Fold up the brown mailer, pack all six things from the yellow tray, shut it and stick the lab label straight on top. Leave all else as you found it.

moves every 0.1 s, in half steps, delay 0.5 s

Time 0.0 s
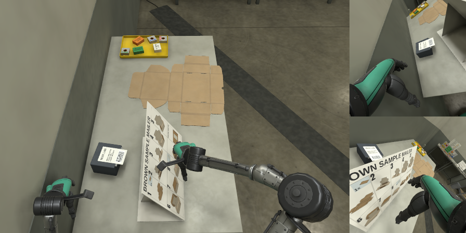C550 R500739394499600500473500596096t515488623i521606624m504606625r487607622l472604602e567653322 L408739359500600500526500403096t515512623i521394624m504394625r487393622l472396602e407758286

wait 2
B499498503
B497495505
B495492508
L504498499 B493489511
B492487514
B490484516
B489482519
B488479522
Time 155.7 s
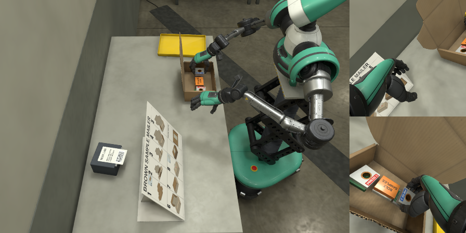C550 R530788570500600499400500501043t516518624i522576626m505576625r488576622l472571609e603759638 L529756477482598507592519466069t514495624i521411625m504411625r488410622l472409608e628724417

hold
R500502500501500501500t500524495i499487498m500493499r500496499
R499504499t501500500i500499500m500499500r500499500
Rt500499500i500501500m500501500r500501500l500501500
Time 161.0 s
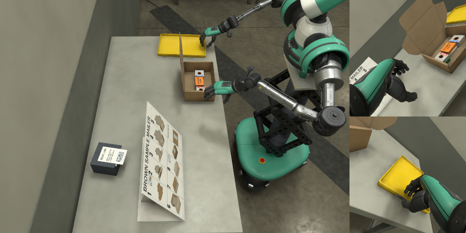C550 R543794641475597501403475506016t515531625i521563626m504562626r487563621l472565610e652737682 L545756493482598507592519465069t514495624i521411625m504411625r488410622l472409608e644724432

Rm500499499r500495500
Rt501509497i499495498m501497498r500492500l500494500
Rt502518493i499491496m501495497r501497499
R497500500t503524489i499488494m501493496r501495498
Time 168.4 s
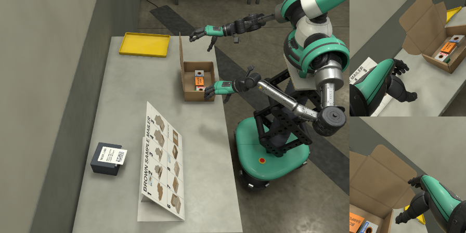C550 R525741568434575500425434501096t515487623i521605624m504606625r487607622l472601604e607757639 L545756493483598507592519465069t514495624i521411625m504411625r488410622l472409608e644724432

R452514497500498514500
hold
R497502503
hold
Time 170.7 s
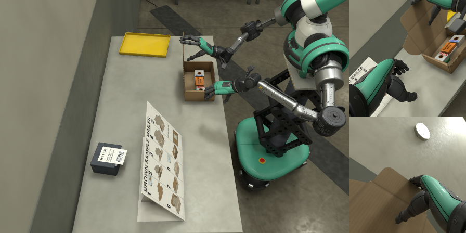C550 R511738557405530499470405500096t515488623i521611622m504607625r487608621l472601604e607760632 L545756493482598507592519465069t514495624i521411625m504411625r488410622l472409608e644724432

R520542500501500493500i500487505r500495501e514508508
R508552500501500487500i500485505r500494501e511506506
R503562500501500479500i500483506e513508504
R501568501500500472500i500481507m500496501r501492502e514512503
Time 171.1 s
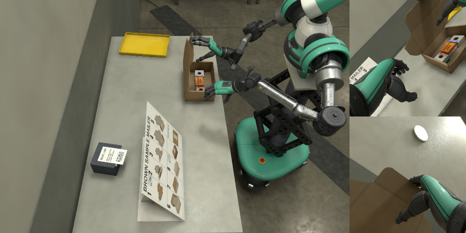C550 R523740557405530499470405500096t515488623i521612621m504608625r487610621l472601604e612764635 L545756493482598507592519465069t514495624i521411625m504411625r488410622l472409608e644724432

R497554500500500475500i500484505r500495502
R494544500501500479500m499500500r500501500
R489540500501500484500i500494502m500501500r500503500
R483538500500500486500i500497501r500503499
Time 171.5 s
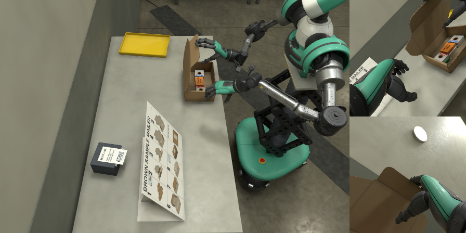C550 R528747557406534499466406500096t515488623i521609623m504607625r487607621l472601604e615765636 L546756493482598507592519465069t514495624i521411625m504411625r488410622l472409608e644724432

R484528499i500499500m500501500
R492510500i500501500
R508474500501500499500r500501500
R520436503i500499500e489490506
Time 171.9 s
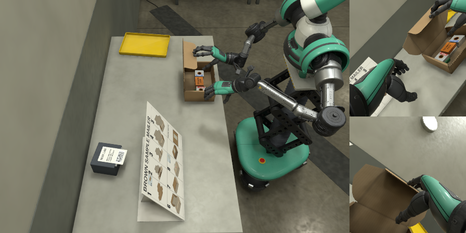C550 R527756557411546499454411500096t515488623i521598627m504605625r488605622l472601604e616767636 L545756493482598507592519465069t514495624i521411625m504411625r488410622l472409608e644724432

R511404514497500486500i500499500e476478507
R494396534490498470500t500503501m500497500r500497500l500496502e468466513
R476414569480492460500t500508502i500502500m500492500r500491500l500492504e480460543
R469446605472486458500t500511501m500488500r500488500l500489504e503460576
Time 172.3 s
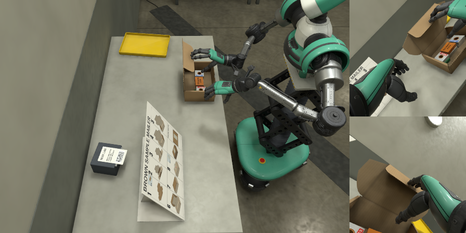C550 R526758557413549499451413500096t515488623i521602626m504606625r488607621l472601604e616767635 L545756493482598507592519465069t514495624i521411625m504411625r488410622l472409608e644724432

R464468627464484456500t500512501m500488500r500488500l500489503e520456596
R465474635462484456500t500510500m500488500r500488500 L494498503503498500500t501497500i500504500m500503500r500502500l500503501
R464472633462484456500t500510500m500488500r500488500l500495500 L466494506518492493500t501495500i500506500m500505500r500505500l500505501
R462478629463484455500t500510500m500490500r500495500 L429494512537484486500i500506500m500505500l500505500
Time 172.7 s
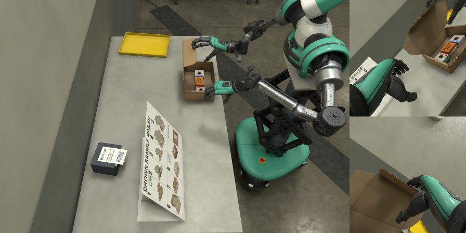C550 R526740563422563494437422504096t515491624i521601625m504603625r488603622l473596607e611761639 L545756493482598507592519465069t514495624i521411625m504411625r488410622l472409608e644724432

R451502620460484452500t500508500m500495500r500495500 L395496517555478479500t500495500i500505500m500505500r500505500l500504500
R441532608456482448500t500502500m500498500 L378498517565472474500t499500500i500501500m500501500r500505500l500503500
R442568578457482452500t500502500m500499500 L374498519568470474500t500489499i500506500m500503500
R449586548462486459500t500507499i500494501m500497499r500504500l500505500 L383498519564472476500t500499500i500501500
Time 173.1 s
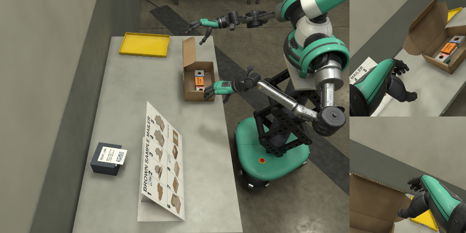C550 R519734592449579465414450513071t515507625i521603625m504584625r488585622l473583609e616752657 L541755494485598514594519470062t515492624i521416625m504414625r488413622l473413610e642726433

R462586524470490468500t500499500i500497500m500499500r500499500l500499500 L405500516552476481500t501492500i500505500m500503500
R472564517479492476500t500499500i500494500l500498500 L431500510540482486500t500502500i500499500m500501500
R486536509490496487500i500491499 L463500503523488494500t500502500
Ri500489500 L487498501
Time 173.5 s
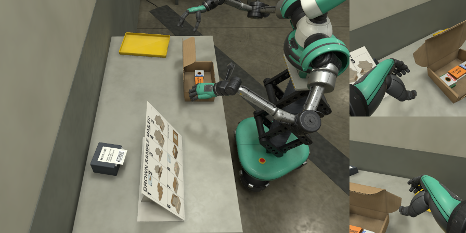C550 R510740609478578442403481511065t515512625i521603625m504581625r488582622l473583609e616745663 L521754498495587548599511492054t515488624i521419625m504417625r488418622l473417609e623741445

R501500499i500489500 Li500499500
Rt500508499i500497500m500498499
R500500500500500500500t502524496i500491500m500494499
R500500500t500498500i500497500m500501500
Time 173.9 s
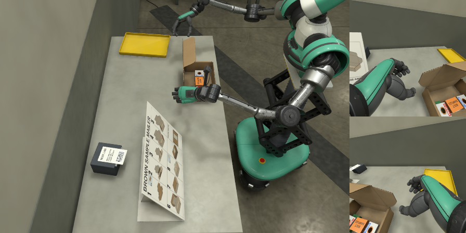C550 R504753612495570429400500507058t515513625i521593626m504580625r488581622l472583609e612747657 L506754502497570571600500505049t515485624i521421625m504420625r488419622l473417609e612744456

Ri500497500
R501500487500502500500 L500500511500498500500
R503498466500506500500 L503498534500494500500
R504500448500510500500 L504500552500490500500
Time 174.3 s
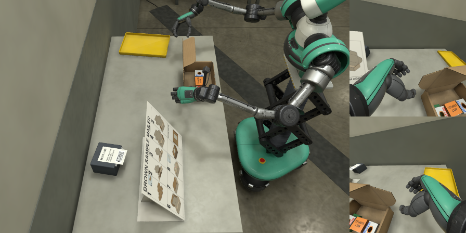C550 R505754612495570429400500507042t516523624i521583626m504577625r488581622l472583609e612747657 L506753502495570571600501506051t515486624i521420625m504420625r488419622l473417609e612744456

R504500442500512500500 L503498559500488500500
R505502446500512500500t500506500i500494500m500495500r500494500l500494500 L503498554500488500500t500494500i500505500m500505500r500506500l500505500
R504498456500510500500t500512500i500489500m500489500r500489500l500489500 L503498545500490500500t500489500i500511500m500511500r500511500l500510500e496500504
R503498469t500505500i500495500m500495500r500495500l500495500 L503498531t500495500i500505500m500505500r500505500l500504500
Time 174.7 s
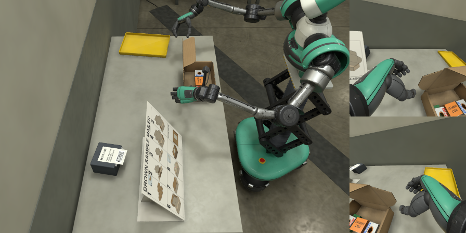C550 R505754609494570429400500509052t515514624i521580626m504580625r488581622l472583609e612747657 L506754505494570571600500508051t515486624i521420625m504420625r488419622l473417609e612745456

R501498484t500504500i500494500m500495500r500495500l500495500 L501498516t500497500i500505500m500505500r500506500l500503500
Rt500504500i500494500m500495500r500495500l500495500 Lt500497500i500504500m500505500r500506500l500504500
Ll500504500
Rt500505500i500494500m500495500r500495500l500495500 Lt500496500i500505500m500505500r500506500l500504500
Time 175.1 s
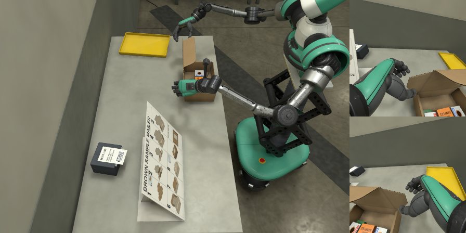C550 R505754599488570430401500517041t515519625i521575626m504575625r488575622l472576609e611750655 L506754515489570570599500516041t515481624i521426625m504425625r488425622l473422609e612746457

Rt500505500i500494500m500495500r500495500l500495500 Lt500496500i500504500m500505500r500506500l500504500
Rt500505500i500494500m500495500r500495500l500495500 Lt500496500i500505500m500505500r500506500l500505500
Rt500505500i500494500m500495500r500495500l500494500 Lt500496500i500505500m500505500r500506500l500505500
Rt500505500i500494500m500495500r500495500l500494500 Lt500495500i500505500m500505500r500506500l500505500
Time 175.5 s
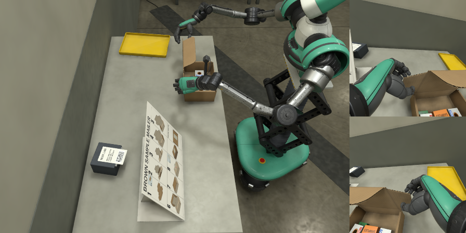C550 R505754597488570430401500517028t515524625i521567626m504568625r488568622l472570609e611750654 L506753517488570570599500516030t515477624i521432625m504432625r488432622l473427609e612746458

Rt500505500i500493500m500495500r500495500l500494500 Lt500495500i500505500m500505500r500506500l500506500
Rt500505500i500493500m500495500r500495500l501494500 Lt500495500i500505500m500505500r500506500l500506500
Rt500506500i500494499m500495500r500495500l501494500 Lt500495500i500505500m500505500r500506499l500506500
Rt500506500m500495500r500495500l500495500 Lt500495500i500505500m500505500l500506500
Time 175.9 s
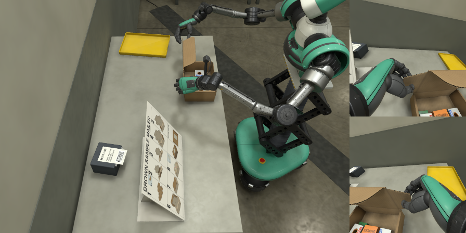C550 R505754597488570430401500517016t515530625i521560626m504562625r488562622l472564609e611750654 L506753517488570570599500516019t515472624i521437625m504438625r488440622l473433610e612746458

Rt500501500m500495500r500495500 Lt500497500i500505500m500505500r500501499l500506500
R508498500500506500500t501509497i499494498m500499499r500493500l500495500 L507500501500494500500t500495498i500502499m500501499r500501499l500506500
R520498497500518500500t502517493i499490496m500498497 L518498504500482500500t501488495i499505497m500501498r500502499
R531498494500532500500t502523490i499487495m500496497r500497498 L530498507500468500500t502481492i499507496m500503497r501503499
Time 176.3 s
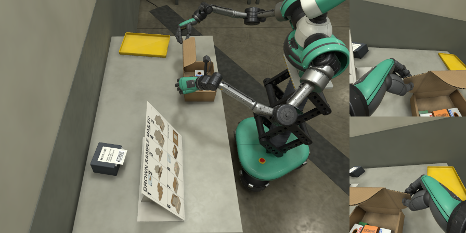C550 R505754597488570430401500517002t515536625i521552626m504556625r488556622l473556609e611750654 L506753517488570570599500516007t515466625i521444626m504444625r487447622l473440610e612746458

R535498490500544500500r501496498 L535496510500456500500t502481493i499508497m500505498r501504498
R537496486500550500500i498486494 L534496514500448500500r501505498
R534498480500552500500t502520492i498486494m501494497r501495498e508522486 L533494518500448500500i500508497m501506498l500501500
R530498476499550501500 L530496524501450499500i500509496m501506497
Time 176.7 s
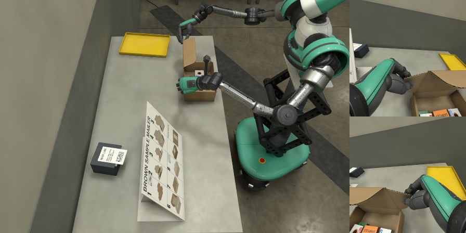C550 R506754597484570430402500522000t515538625i521551626m504554625r487550623l472550610e613751655 L507753518485570569598500521000t515463624i521448624m504447625r487447622l472448610e613746457

R527498470499548501500 L526496528503452500500
R524498467497542500500 L523496531501456501500
R518498467499536499500i498485493m500496498r501498499 L519496532500464500500
R518498473500526500500t501510496i499492497m500499499r500499500 L516496527500474500500t500492497i499506497m500502499r500501500
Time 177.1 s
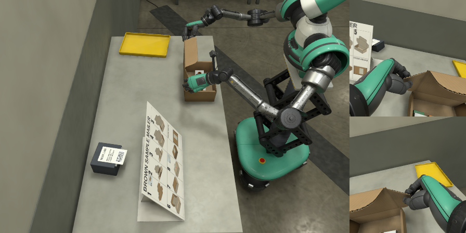C550 R512753596463571440415500552000t515539624i519551626m504554625r487551622l472549609e617755655 L513753519463571560586501551000t515461623i521448625m504447625r487446622l473448610e617750456

R518500482500516500500t500499500i502499500m500501500r500501500 L517498520500484500500t499500500i500501500m500499500r500498501
R518502487i504500500r500502500l500501500 L517498514t499501500i500501500r500497501l500499500
R514500486t500499500i501500500m500502501r500503500l500502500 L516498515t499502500i500500499m500498500r500496500l500498500
R514502480500496500500t500498500i501503500m500503500r500503500l500503500 L513498518500504500500t500502500i500500499m500498500r500497500l500497500
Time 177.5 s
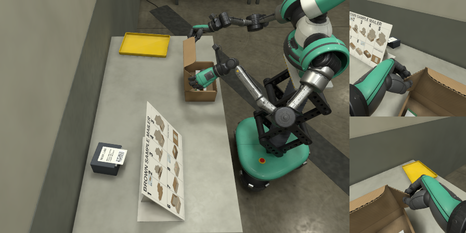C550 R516753592446570453434500575000t515539624i519552626m504552624r488548621l472549609e615759647 L517753523447570547566501575000t516460623i522446625m504448624r488450620l473449610e614755464

R514502477500490500500t500498500i500502500m500504500r500503500l500504500 L514500520500510500500t500503500i500500499m500497500r500497500l500496500
R517502474500478500500t500492499i500507497m500509500r500509500l500510500e506498514 L516500524500522500500t500509500i500494499m500490500r500488500l500490500e507494484
R520500472500464500500t499485499i500514496m500513501r500513500l500520500e513492527 L520498528500536500500t500514501i500487499m500485501l500485500e515490470
R521500467500452500500t499481500i500525495m500516501r500516500l500522500e517490537 L521500532500550500500t500518501i499482498m500484501r500486500l500483500
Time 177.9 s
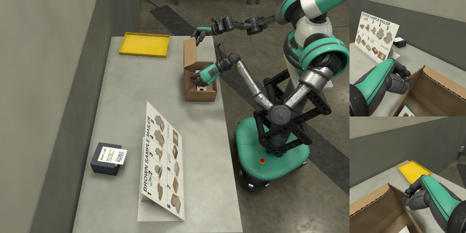C550 R519753590443570457440500580002t516537624i521554627m504554624r488550621l472550609e614761645 L520753526443570543560501580002t515462624i522443626m504446625r488448621l473448610e613756467

R520498469499444499500t500483500i500529494m500517500r500517501l500516500 L521500532501558499500t500516500i499481497m500484500r500486501l500482500
R510502493499444499500t500491500i500522496m500511500r500513501l500512499 L513502507500556497500i499488497m500489500r500487501l500487499
R493504538500450500500i501511498r500511500 L494500463500548500500r500491500l500492499
R478506576500454500500i501501501 L477500424500544500500i500501500r500495500
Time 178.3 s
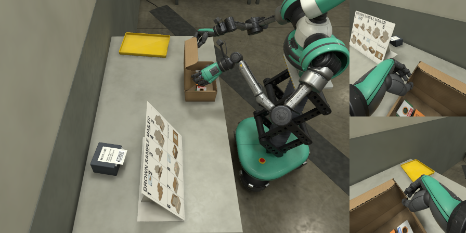C550 R523754584451570448427500568027t515525624i521568624m504566625r488562621l472566610e615760647 L523753531451570552573501568028t515474624i522428626m504433625r488436621l473434610e614756464

R466504596500454500500i501492504m500501500l500502500 L467500403500546500500i501503501l500498500
R465500598500456500500i500488504 L466498401500544500500i501506502
R471500589500462500500i500489503 L467498411501538501500i501506502
R480500562499474501500 L477500438501528501500i500505502
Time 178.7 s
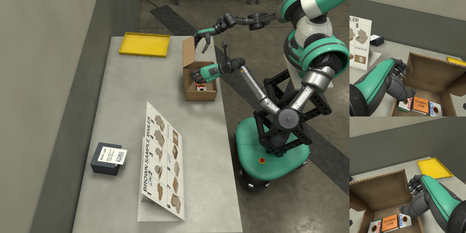C550 R525754583471570435409500541058t515513624i520594620m504580625r488578622l472581609e620757656 L526753532471571565591500541055t515486624i520412622m504420625r488421622l473419609e619752455

R493500530499486501500i500497501 L490500470
R499498507500496500500
hold
R501500499
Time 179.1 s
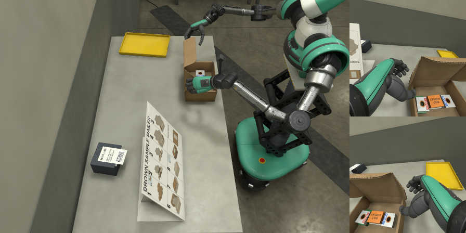C550 R520755601491570430401500513054t515513624i521583624m504581625r488581621l472583609e623749665 L520753514491571570599500512054t515487624i521417624m504420625r488419622l473417609e623744448

L500500500
hold
hold
hold
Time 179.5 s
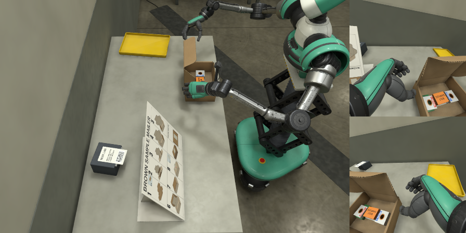C550 R519754604495570429400500507052t515513624i521580625m504581625r488581621l472583609e622748665 L519753510495570571600501506052t515487624i521420626m504420625r488419622l473417609e622744448

hold
R459498493500494500500 L458502506500506500500
R424498483500490500500 L419504516500514500500
R422498456500486500500 L420504541501518499500
R453502437500484500500 L452502562500518500500
R491496432500474500500 L492496565499526501500
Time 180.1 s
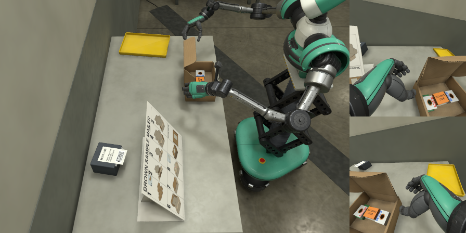C550 R519755604495570429400500507052t515513624i521580625m504581625r488581621l472583609e622748665 L519754510495570571600501506052t515487624i521420626m504420625r488419622l473417609e622744448

R517494443501464501500 L516494555499536501500
R521498453501456501500 L521496547500544500500
R517504455499452501500t501500501 L519502547500548500500t500500501
R513506456499454499500 L516506547500546500500t501500501
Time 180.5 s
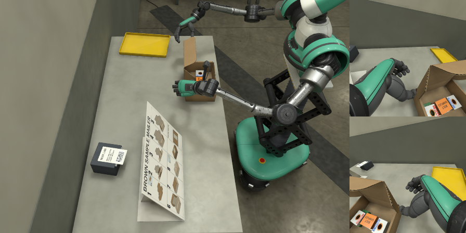C550 R506755597502570429400501498052t515513624i521580625m504581625r488581621l472583609e609747654 L506755517504570571600500495052t515487624i521420626m504420625r488419622l473417609e608744460

R517506460500460503500 L521510541500540503500
R538510473502476521500t502501500 L540512525500524520500
R559518488502492541500 L559520508499510541500e563552445
R575528498502500561500 L575528501500500562500t502499500
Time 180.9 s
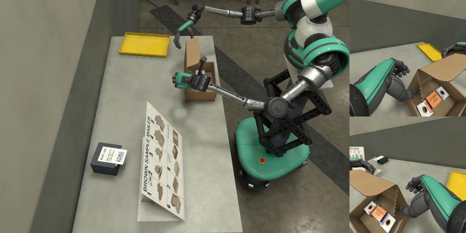C550 R511755586525570433406500466052t514513624i521580625m504581625r488581621l472583609e602745646 L511754528526570566593500463052t514487624i521420626m504420625r488419622l473417609e601742469

R578532498499500575500t502501500 L579532500502500575500
R574544500500500579500e625574553 L574542500502500578500
R561544504500500574500t501500500m500498500r500498500l500498500e616560536 L558546498502500572500
R535506521502502547500t501507500i500495500r500494500l500494500e574526528 L534532500503500548500
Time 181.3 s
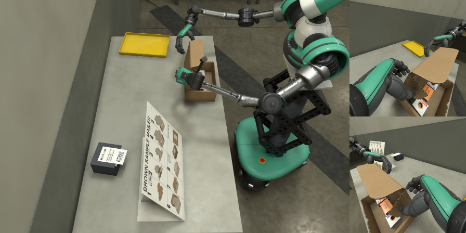C550 R517757582525574438413489452052t514513625i521580625m504581625r488581621l472583609e604748645 L517757532526574562586511450052t514487625i521420626m504420625r488419622l473417609e603745468

R514456537501506518500e528488531 L514514500i500502500
R520414531510518496500t501508499m500499500r500501500l500501500e506468537 Li500503500
R541402510520532486500t499497500i500501500r500503500e499468533 L501502501i501504499
R556404477531548480500t499495500e472470511
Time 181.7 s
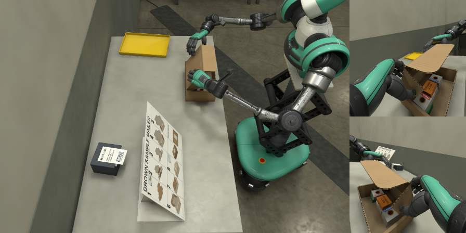C550 R529765582485577439430448452052t515514624i521581625m504580625r488581621l472583609e627762656 L529765532487577562569552450053t515487625i521418626m504420625r488419622l473417609e626759457

R555414450535558479500e426472475 Li501504500
R538444416537564477500 Li500505500
R516480384535562479500
R504516371534556480500e366462353
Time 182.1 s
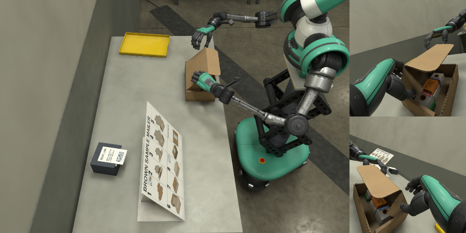C550 R534752587476581447426449456042t516520624i521577625m504578625r488578621l472580609e631759662 L530767532480575563564559450053t515487625i521418625m504420625r488419622l473417609e630761457

R499540378530548481500e400462356 Li500505500
R502554418523534489500
R505560458 Li500505500
R504546490504504499500
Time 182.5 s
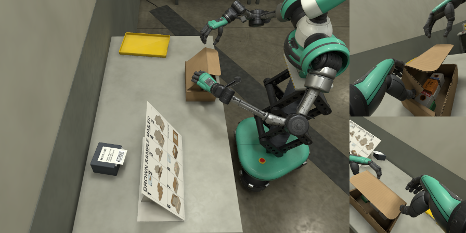C550 R541742574474594478407469481048t515515624i521578625m504578625r488579621l472581609e611754650 L531767532480575563564559450053t515487625i521418625m504420625r488419622l473417609e630761457

Lt500499499i500506499
hold
hold
Lt501497500
